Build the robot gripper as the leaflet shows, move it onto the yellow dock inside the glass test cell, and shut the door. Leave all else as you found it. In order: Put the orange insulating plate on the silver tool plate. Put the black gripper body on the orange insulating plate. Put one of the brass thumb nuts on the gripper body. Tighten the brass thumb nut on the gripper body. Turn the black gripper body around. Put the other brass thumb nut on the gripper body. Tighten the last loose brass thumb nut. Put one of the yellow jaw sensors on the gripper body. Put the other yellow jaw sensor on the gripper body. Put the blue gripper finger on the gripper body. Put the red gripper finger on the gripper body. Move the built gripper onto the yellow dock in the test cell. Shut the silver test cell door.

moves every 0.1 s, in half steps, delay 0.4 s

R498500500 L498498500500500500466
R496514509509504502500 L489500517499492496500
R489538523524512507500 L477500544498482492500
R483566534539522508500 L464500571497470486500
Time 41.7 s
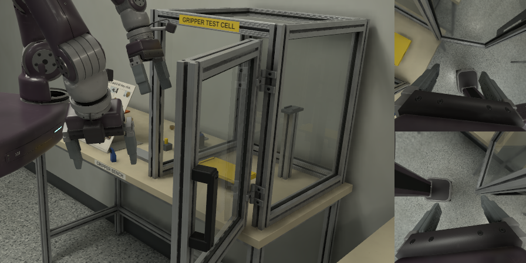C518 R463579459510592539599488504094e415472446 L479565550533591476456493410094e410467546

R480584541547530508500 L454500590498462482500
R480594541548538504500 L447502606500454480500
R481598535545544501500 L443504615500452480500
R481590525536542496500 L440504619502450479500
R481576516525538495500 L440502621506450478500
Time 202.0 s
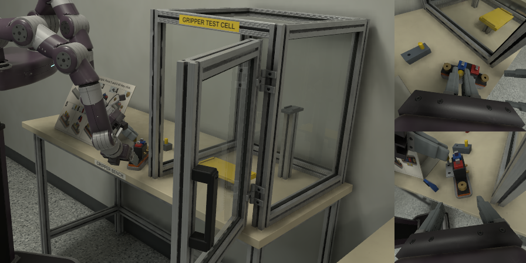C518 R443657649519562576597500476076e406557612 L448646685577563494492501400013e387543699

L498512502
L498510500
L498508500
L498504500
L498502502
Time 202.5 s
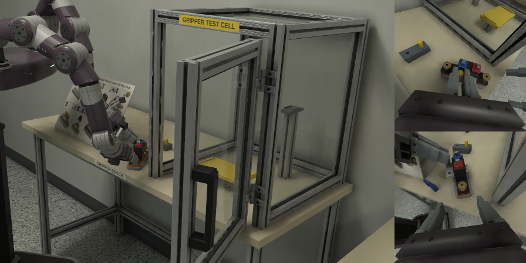C518 R443657649519562576597500476076e406557612 L448649685577563494492501400013e387546698

hold
hold
L498500500
L498502500
L498504500e511504494
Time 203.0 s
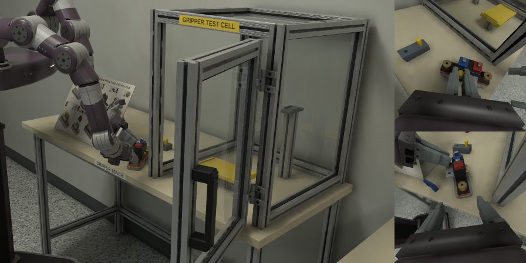C518 R443657649519562576597500476076e406557612 L448651685577563494492501400013e387548698

L498508500e515506493
L498512500
L498514502
L498518502
L500518500
hold
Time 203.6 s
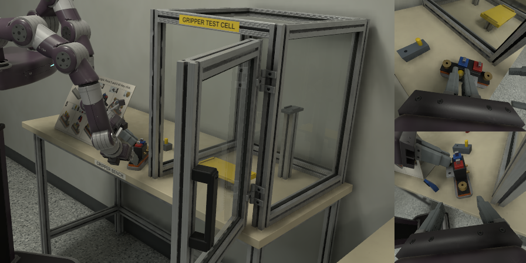C518 R443656649519562576597500476076e406557612 L448651685578562494492501400013e389548697

hold
L500514500
L500510500
L500504500
L500498500
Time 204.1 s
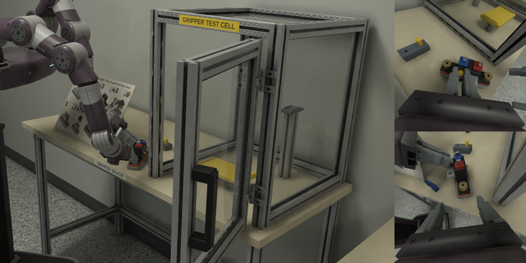C518 R443656649519562576597500476076e406557612 L447651685579561495493501400013e389549697

L500492500
L500490500
L498490500e506490499
Le503496497
hold
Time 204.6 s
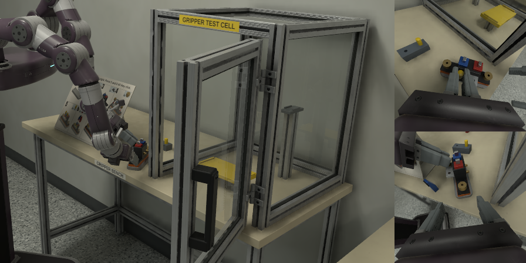C518 R443657649519562576597500476076e406557612 L448651685577563494492501400013e389547697

hold
L498496500
L498498500
L498500500
L498502500500500498510
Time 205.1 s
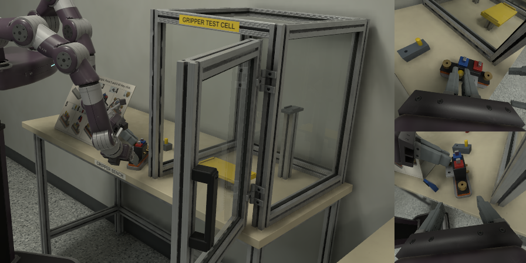C518 R443657649519562576597500476076e406557612 L448651685576564495492501400013e389546697

hold
L497502503
hold
L497498503
L495486503
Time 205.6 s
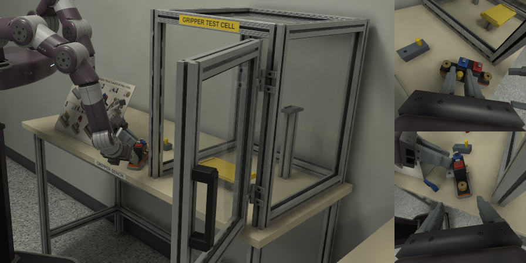C518 R443657649519562576597500476076e406557612 L448651684577563494492500400023e389547697

L490474502
L482462502
L476454503
L474454504
L476460503
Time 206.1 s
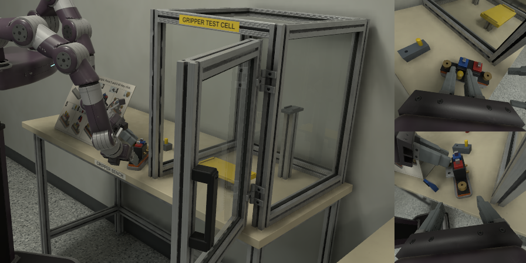C518 R443657649519562576597500476076e406557612 L447649685577563494492500400023e389545697

L484474503
hold
hold
hold
L519492512500484498508
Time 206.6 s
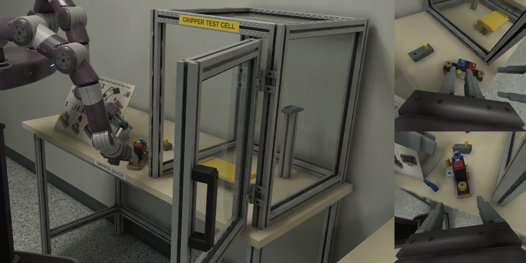C518 R443657649519562576597500476076e406557612 L441639685577563494492500400023e385535697

L540484526500466498500
Re502502500 L558482541500450498500e547494471
L569486555499442496500
L576496569502442498500
L575506580502446498500
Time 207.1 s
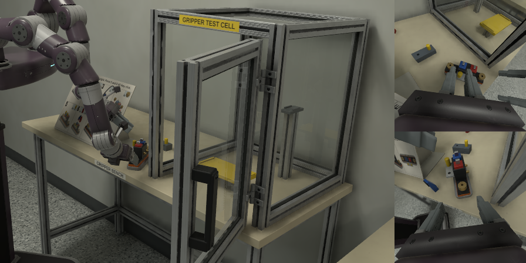C518 R443657649519562576597500476076e406557612 L445638688578563503503500400023e386534696

L567518584500452498500
L558526582500458500500
L546528570500468500500
L532524554502478500500
L515514532502488498500
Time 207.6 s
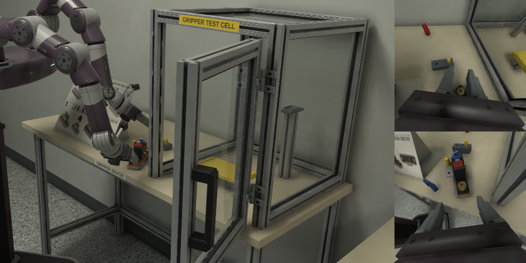C518 R443657649519562576597500476076e406557612 L464638705569562538549500413031e401539696

L503502512
hold
hold
L503514505
L510532508
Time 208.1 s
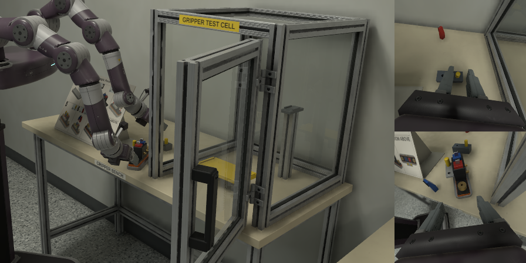C518 R443657649519562576597500476076e406557612 L472644716561561550563500422031e407546699

L513548512
L513550512498500500500
L511550512
L508542510
L506530507500502500500
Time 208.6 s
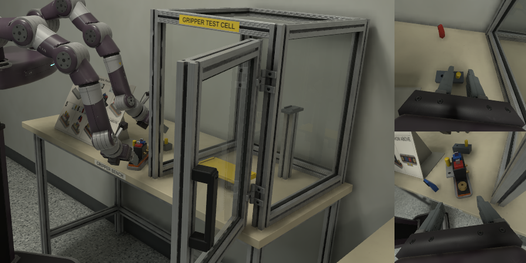C518 R443657649519562576597500476076e406557612 L474649717561561550563500423031e408552700

L503520505
L503510503
hold
hold
L498498500500500500468
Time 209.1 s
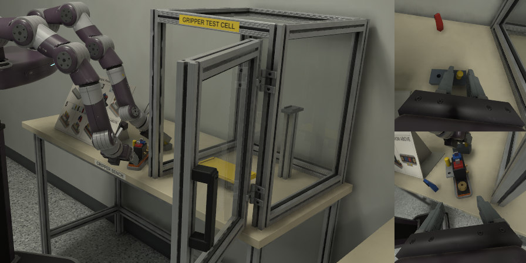C518 R443657649519562576597500476076e406557612 L476659720561562550563500423031e409563702

hold
hold
hold
hold
hold
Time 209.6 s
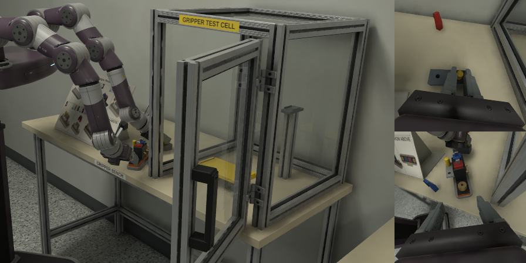C518 R443657649519562576597500476076e406557612 L477660720561562550563500422014e409564702

L498486500
L496474501
L496460499
L493452495
L482442483500502500500
L470436474500504500500
L457434460500510500500
L446438448500514500500
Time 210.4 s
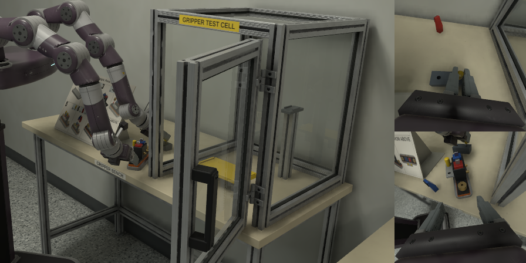C518 R443657649519562576597500476076e406557612 L476654720561562549563500422013e409556702

L438448438500520500500
L434460430502526500500
L431474425502536500500
L430484423500544500500
L434496422498552502500
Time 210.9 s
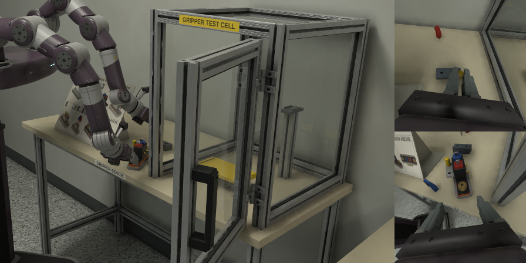C518 R443657649519562576597500476076e406557612 L467639709566562543556499417013e402538696

L441508425498554502500
L450520429498552500500
L458528437498550500500
L472532455498540500500
L483532469500530500500
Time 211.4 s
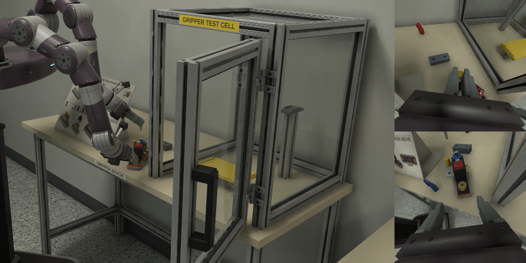C518 R443657649519562576597500476076e406557612 L450634690577562517522500402013e389532691

L490528484500518500500
L494522491498510500500
hold
L498502500
hold
